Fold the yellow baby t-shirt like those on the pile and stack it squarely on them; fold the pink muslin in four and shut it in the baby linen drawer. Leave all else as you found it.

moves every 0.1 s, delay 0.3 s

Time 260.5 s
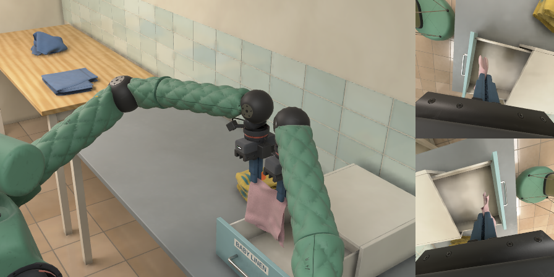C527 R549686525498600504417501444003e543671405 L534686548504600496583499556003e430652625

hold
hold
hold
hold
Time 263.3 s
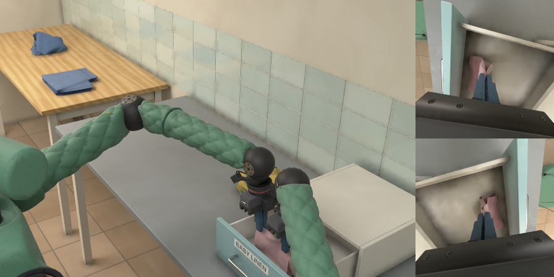C527 R555725523503600509417507444003e547688394 L540725546509600500583492556003e436668626

R514515510502500497500e503507508 L513515510502500496500
R513514510502500497500 L513514510502500497500
R512513509502500497500 L512514509502500497500
R512513509502500497500 L512513509502500497500
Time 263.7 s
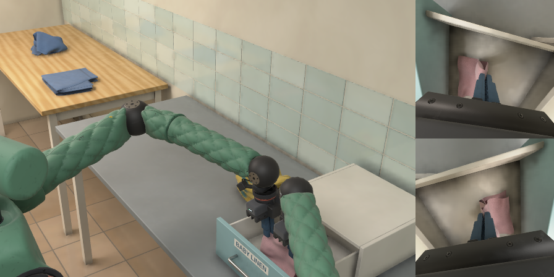C527 R561733527508599512418513445003e548692396 L546733550514599503582487555003e438673626

R512511508 L512512509
R511510508501500498500 L511510509501500498500e509510494
R510509508501500498500 L510508508501500498500e508507494
R510507508501500498500 L510506507501500498500
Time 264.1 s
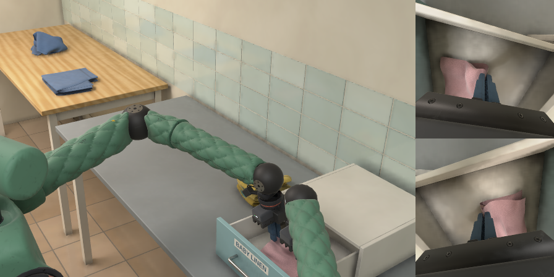C527 R567740531512598514418518445003e549694398 L552740554517598505582483555003e439676625

R509505507 L509506507501500498500
R508504506 L507505506
R505502504500500499500 L504502504
hold
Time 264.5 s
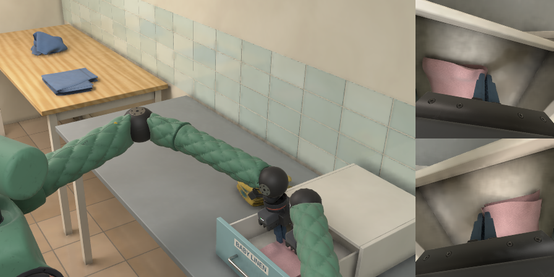C527 R572744535513598516419520445003e549696400 L557744557519598506582480554003e441678624

hold
hold
hold
hold
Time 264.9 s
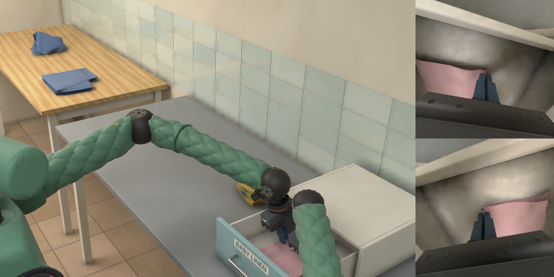C527 R574745536514598516419520445003e550696402 L559745559520598507581479554003e441679624

R500499501501500499510 L500499501501500499510
R501499501501500498511 L501499502502500498511
R502499502502500497500 L502499502502499498500
R503499503502500497510 L502499502501499498511
R503499503502500497500 L503499503502500497500
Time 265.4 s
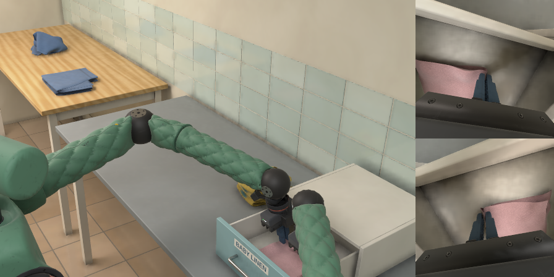C527 R574745536515598516419521446014e550697402 L559745559521597508581478554004e441679624

R503498503502500497500 L504499504502500496500
R504497503502500497500 L504498504502500497500
R504496503502500497504 L503497504502500498504
R503496503 L503495503501500498500
